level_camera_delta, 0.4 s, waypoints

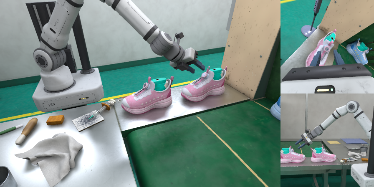R 242 303 684, 76 60 25, 61 -52 -60, 42. Camera 450, -2 52 85, 100 5 0

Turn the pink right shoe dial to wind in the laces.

R514516503500497500500
